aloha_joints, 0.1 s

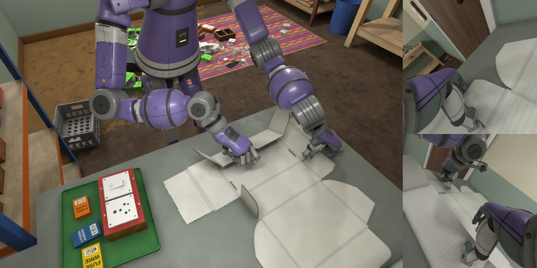R joints 38 30 -44 109 16 -61 29, 481 -64 32, 15 6 -99, 91 38 16, 29, tips 16 16 107, 16 78 107, 6 44 74, -10 40 66. L joints 60 4 -30 55 -9 -89 84, 597 173 -2, -3 -8 -100, -46 -88 8, 29, tips 16 -17 107, 16 -78 107, 6 -44 74, -10 -41 66. Torso joints 500. Base. Camera 820 -409 677, -58 35 -74, 54 84 -3
[1.046, 0.068, -0.528, 0.953, -0.159, -1.551, 1.461, 0.30, 0.016, -0.017, 0.107, 0.016, -0.078, 0.107, 0.006, -0.044, 0.074, -0.010, -0.041, 0.066, 0.670, 0.523, -0.769, 1.900, 0.282, -1.064, 0.511, 0.30, 0.016, 0.016, 0.107, 0.016, 0.078, 0.107, 0.006, 0.044, 0.074, -0.010, 0.040, 0.066, 0.500, 0.000, 0.000, 0.000]

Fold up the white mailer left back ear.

[1.055, 0.045, -0.533, 0.931, -0.164, -1.551, 1.470, 0.31, 0.016, -0.017, 0.107, 0.016, -0.078, 0.109, 0.006, -0.044, 0.075, -0.010, -0.041, 0.066, 0.665, 0.521, -0.770, 1.889, 0.277, -1.050, 0.511, 0.32, 0.017, 0.015, 0.108, 0.016, 0.078, 0.107, 0.006, 0.043, 0.074, -0.010, 0.040, 0.066, 0.499, 0.000, 0.000, 0.000]
